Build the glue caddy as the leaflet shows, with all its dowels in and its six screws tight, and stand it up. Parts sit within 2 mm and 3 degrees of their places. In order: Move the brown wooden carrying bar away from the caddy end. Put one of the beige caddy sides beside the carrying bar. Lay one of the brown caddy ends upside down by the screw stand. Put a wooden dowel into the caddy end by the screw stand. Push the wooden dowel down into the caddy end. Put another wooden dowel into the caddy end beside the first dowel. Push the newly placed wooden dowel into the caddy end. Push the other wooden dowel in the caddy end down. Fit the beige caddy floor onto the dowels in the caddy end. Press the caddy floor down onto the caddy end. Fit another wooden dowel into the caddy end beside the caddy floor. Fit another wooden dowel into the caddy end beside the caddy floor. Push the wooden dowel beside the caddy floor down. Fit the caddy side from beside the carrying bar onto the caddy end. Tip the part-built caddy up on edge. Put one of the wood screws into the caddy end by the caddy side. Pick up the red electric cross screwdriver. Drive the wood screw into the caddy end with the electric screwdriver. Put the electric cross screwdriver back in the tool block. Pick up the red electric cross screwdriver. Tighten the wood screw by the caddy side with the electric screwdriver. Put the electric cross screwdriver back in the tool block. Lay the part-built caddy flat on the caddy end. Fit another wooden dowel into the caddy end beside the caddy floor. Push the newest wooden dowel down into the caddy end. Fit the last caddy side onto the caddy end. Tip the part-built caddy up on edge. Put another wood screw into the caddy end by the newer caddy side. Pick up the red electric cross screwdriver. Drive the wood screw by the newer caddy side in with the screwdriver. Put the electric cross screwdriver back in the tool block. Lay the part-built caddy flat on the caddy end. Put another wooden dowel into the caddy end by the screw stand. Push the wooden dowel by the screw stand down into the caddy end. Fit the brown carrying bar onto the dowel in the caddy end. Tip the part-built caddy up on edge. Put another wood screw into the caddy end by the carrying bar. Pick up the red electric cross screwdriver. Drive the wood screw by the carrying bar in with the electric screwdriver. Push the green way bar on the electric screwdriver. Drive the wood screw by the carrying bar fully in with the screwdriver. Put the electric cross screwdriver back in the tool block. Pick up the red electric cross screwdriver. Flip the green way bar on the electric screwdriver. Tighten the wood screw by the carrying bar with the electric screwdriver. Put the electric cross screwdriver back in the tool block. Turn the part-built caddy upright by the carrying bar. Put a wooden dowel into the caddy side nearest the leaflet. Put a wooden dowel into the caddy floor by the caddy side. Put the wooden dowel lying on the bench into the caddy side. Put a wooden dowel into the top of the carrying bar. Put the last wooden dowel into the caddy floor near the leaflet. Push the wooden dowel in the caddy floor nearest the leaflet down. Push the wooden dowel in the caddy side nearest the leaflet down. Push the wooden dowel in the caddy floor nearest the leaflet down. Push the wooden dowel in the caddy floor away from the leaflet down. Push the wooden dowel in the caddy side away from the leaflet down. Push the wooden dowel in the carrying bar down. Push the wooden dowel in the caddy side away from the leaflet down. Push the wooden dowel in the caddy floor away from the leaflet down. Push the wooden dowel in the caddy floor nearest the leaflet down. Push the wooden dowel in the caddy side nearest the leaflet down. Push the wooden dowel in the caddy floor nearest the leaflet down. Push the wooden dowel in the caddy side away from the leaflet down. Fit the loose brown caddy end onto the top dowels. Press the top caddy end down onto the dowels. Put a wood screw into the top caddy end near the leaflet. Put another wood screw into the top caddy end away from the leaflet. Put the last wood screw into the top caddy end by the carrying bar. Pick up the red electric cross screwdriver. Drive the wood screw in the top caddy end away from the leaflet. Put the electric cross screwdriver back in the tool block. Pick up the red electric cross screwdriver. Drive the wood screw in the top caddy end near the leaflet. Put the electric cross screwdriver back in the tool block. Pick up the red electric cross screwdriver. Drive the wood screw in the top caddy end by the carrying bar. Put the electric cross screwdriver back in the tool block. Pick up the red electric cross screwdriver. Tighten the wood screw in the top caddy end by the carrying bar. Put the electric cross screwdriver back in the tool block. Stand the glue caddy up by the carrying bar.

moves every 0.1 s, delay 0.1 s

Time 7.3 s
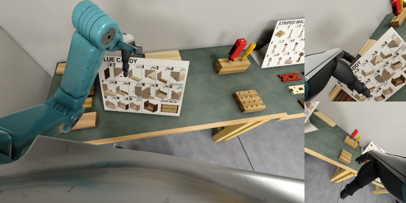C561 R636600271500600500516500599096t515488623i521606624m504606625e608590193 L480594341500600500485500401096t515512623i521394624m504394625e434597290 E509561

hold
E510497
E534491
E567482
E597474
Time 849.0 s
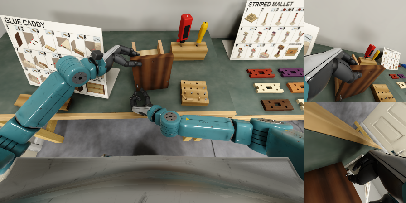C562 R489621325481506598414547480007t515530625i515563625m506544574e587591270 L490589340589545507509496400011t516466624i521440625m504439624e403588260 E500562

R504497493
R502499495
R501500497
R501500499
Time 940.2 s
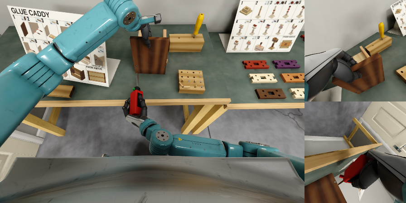C562 R483623315498508600409542495034t500524622i522570625m505577627e575603257 L495592369526596500502499400011t514467624i521441625m505440625e427564299 E500562

L497499509
L497499508501498500500
L498499506
L499499504
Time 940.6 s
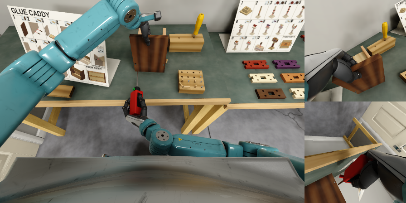C562 R483623315498508600409542495034t500524622i522570625m505577627e575603257 L494592372526596501505500400011t514467624i522442625m505440625e428563300 E500562

L499499503500499500500
hold
hold
L499500503501496500500t509455473i498529485
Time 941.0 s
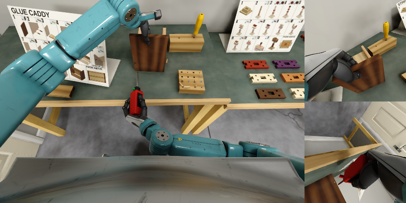C562 R483623315498508600409542495034t500524622i522570625m505577627e575603257 L494592372526597501506499400011t514467624i521442625m505440625e428563300 E500562

L499500505501493500500
L499500507500492500500
L499499509500492501500
L499499510500493501500
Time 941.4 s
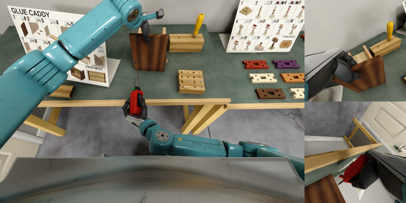C562 R483623315498508600409542495034t500524622i522570625m505577627e575603257 L494592373526596503513500401011t512467624i521442625m505439625e430563300 E500562

L499500510501493500500
L498500512
L498500513t513455473
L497500514
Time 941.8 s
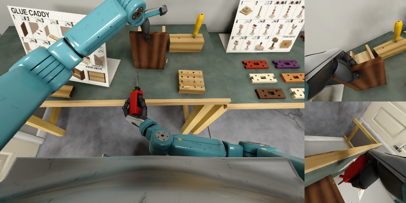C562 R483623315498508600409542495034t500524622i522570625m505577627e575603257 L494592378525597505521500402011t511467624i521443625m505439625e434561302 E500562

L498500512
L499500511
L500500509t514455473i498527485m500518491
L499500506
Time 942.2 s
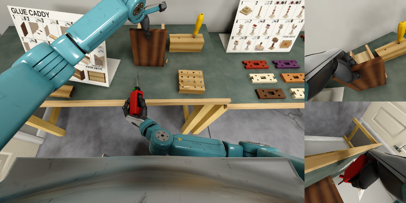C562 R483623315498508600409542495034t500524622i522570625m505577627e575603257 L493592381525597505521500402011t511467624i521443625m505439625e436560302 E500562

hold
hold
B501500500
Lt514454472m498519490 B510500500
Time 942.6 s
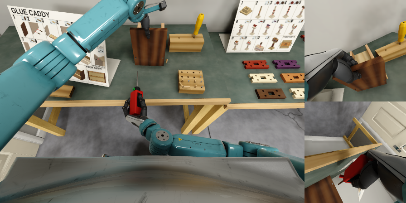C562 R483623315498508600409542495034t500524622i522570625m505577627e575603257 L493592383525597505521500402011t513467624i522443625m507439625e437559303 E500562

B524501500
B539501500
Lm503517492 B548501500
B550501500
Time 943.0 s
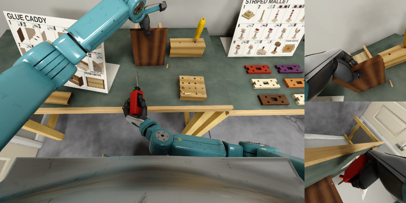C562 R486622328499508600409542496034t500524622i522570625m505577627e577602269 L497591396526597505519500402011t515467624i522443625m501440625e440558316 E500562

B544501500
B532501499
B516500499
Lt505450472i498525486m502511494
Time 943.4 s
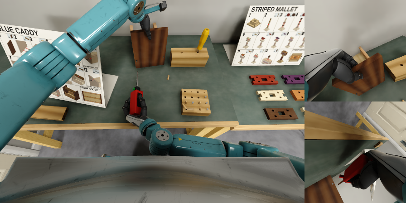C562 R485624316497508600409542494034t500524622i522570625m505577627e578605258 L496594382525597504521499402011t517472625i522447624m503445623e440561303 E500562

hold
hold
hold
L499499506501499500500
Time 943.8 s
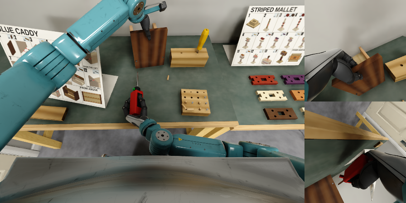C562 R485624315497508600409542494034t500524622i522570625m505577627e578605258 L496594382525597505521499402011t515472625i520446624m505445623e440561303 E500562

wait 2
L500501499500500500500
L500501497
L500501496500503500500i499526484
L499501495500507500500
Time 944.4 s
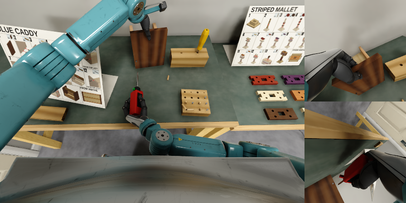C562 R486625314496508600409542493034t500524622i522570625m505577627e579605257 L496595379525597505522499402011t515470625i520444624m506443624e440562300 E500562

L496501496500510500500t507453473i499529483m499514492
L493500497500512500500
L490500500500513500500
L489500502500513500500
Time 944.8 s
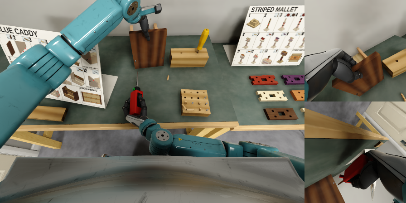C562 R486625313496508600409542493034t500524622i522570625m505577627e579605257 L494595378526597501507499400011t518468625i520443625m502443623e435563299 E500562

L488500503499511500500t504454474m503512494
L489500503499508500500
L491500503500505500500
L493499503
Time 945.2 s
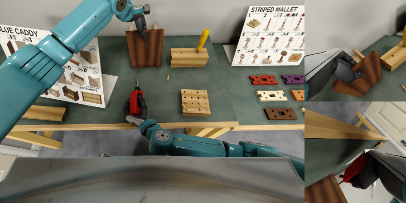C562 R486625314496508600409542493034t500524622i522570625m505577627e579605257 L491595378526597497493499400010t520469625i520443625m505445623e432563299 E500562

Lt500454474
hold
hold
L498499502
L497499504
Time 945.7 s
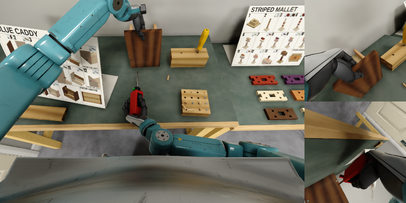C562 R486625314496508600409542493034t500524622i522570625m505577627e579605257 L490595379526597497491499400010t520469625i521443624m506445623e432562299 E500562

L496499505
L495499506
L496500506
L496500505
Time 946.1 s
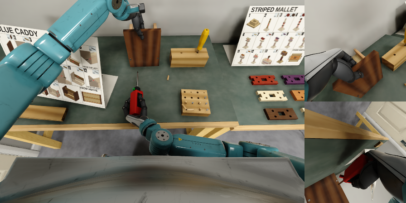C562 R486625314496508600409542493034t500524622i522570625m505577627e579605257 L488595381526597497491499400010t520469625i521443624m506444623e432562299 E500562

L496500505t499454474m499511495
L496500505
L496500506
L497500506
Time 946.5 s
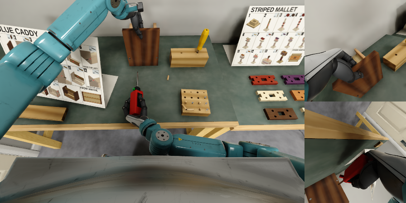C562 R485624315497508600409542494034t500524622i522570625m505577627e578605257 L487594383526597496490499401010t519470625i520444624m505445623e431561302 E500562

hold
hold
R498500505
R495501510 Lt500452473m500509496
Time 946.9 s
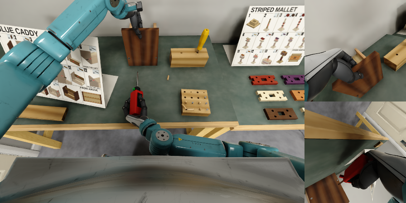C562 R485624315497508600409542494034t500524622i522570625m505577627e577605258 L487594384526597496490498401010t518471625i520445624m505446623e431560302 E500562

R491501515
R489502517
R488501519
R489501519
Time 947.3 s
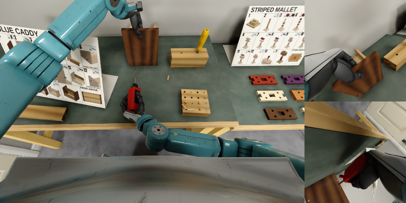C562 R481625321498508600409542495034t500524622i522570625m505577627e572604262 L487594384526597496490498401010t518471625i520445624m504446623e431560302 E500562

R489502518
R489503518
R489503518
R491502519
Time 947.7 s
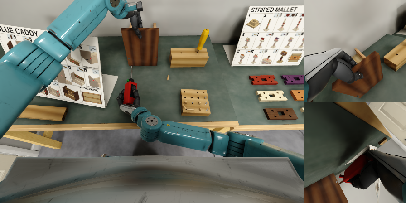C562 R476626329497508600409542494034t500524622i522570625m505577627e566603266 L487594384526597496490498401010t518471625i520445624m504446623e432560302 E500562

R492501516
R494500512
R495500508 Lt499452473
R497500506
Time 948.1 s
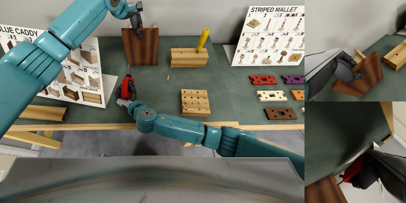C562 R473626335497508600409542494033t497525621i522570625m505576626e563602268 L487594384526597496490498401010t518471625i520445624m504446623e432560302 E500562

Rt510527493i499483495m499486496
hold
hold
R500500501 L499500503
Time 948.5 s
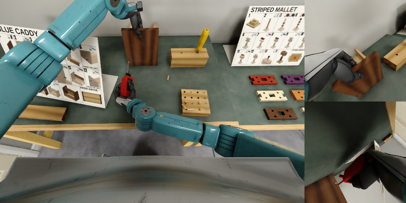C562 R472626336497508600409542494033t498524621i523570625m505576627e562602269 L487594384526597496490498401010t517471625i520445624m504446623e432560302 E500562

L498500501
hold
hold
Rt510527493
